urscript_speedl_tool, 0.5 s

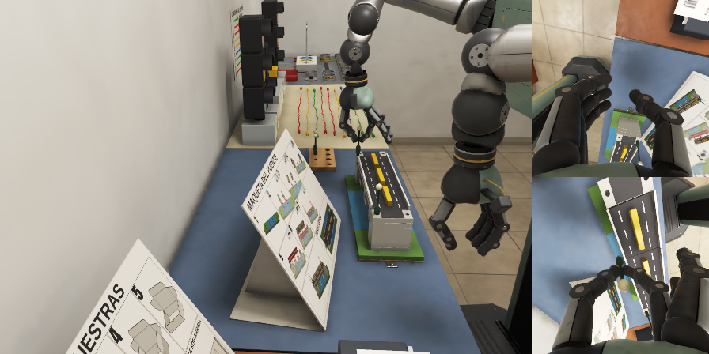R 244 433 1166, 9 100 -3, 94 -9 -33, 0, tips 0 -9 145, 23 83 142, 0 9 147, -23 84 142. L 327 433 641, 6 100 0, -100 6 -2, 25, tips 0 22 145, 23 -21 147, 0 -21 147, -23 -21 147. Base. Camera 636, -1 43 90, 100 3 0

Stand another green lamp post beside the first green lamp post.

speedl(in_tool([-0.130, 0.097, 0.006, 0.00, -0.02, 0.16]), a=5) # right
rq_move(255) # right
set_thumb([0.000, 0.000, 0.000]) # right
set_index([0.000, 0.000, 0.000]) # right
set_middle([0.000, 0.000, 0.000]) # right
set_ring([0.000, 0.000, 0.000]) # right
speedl(in_tool([0.000, 0.000, 0.000, 0.00, 0.00, 0.00]), a=5) # left
rq_move(203) # left
set_thumb([0.000, 0.000, 0.000]) # left
set_index([0.000, 0.000, 0.000]) # left
set_middle([0.000, 0.000, 0.000]) # left
set_ring([0.000, 0.000, 0.000]) # left
set_base([0.000, 0.000, 0.000])
